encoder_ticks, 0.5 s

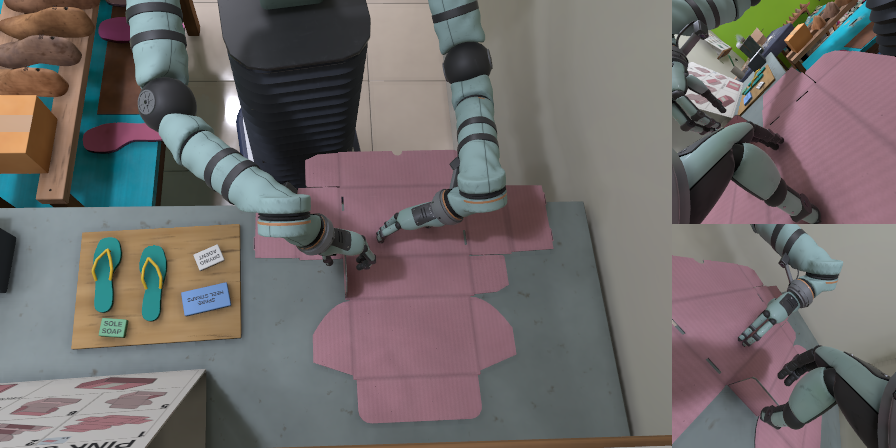R joints 72 19 -38 57 94 -81 -23, 620 -2 95, 17 -4 -98, 18 98 0, 39, tips 12 14 105, 18 66 106, 3 66 105. L joints 50 21 -11 67 99 -110 -30, 557 135 13, 1 -3 -100, -6 100 -3, 81, tips 13 9 104, 18 -89 104, 4 -90 106. Torso joints 262. Base. Camera 857 -96 981, -33 10 -94, 19 98 4
2867,2269,1616,2696,3119,1126,1786,39,12,14,105,18,66,106,3,66,105,2612,2284,1924,2808,3179,801,1707,81,13,9,104,18,-89,104,4,-90,106,262,0,0,2048

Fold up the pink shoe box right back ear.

2850,2236,1615,2635,3092,1175,1720,30,13,21,104,18,60,105,3,63,105,2614,2280,1915,2797,3163,803,1707,81,14,5,104,18,-90,104,3,-88,107,262,0,0,2048
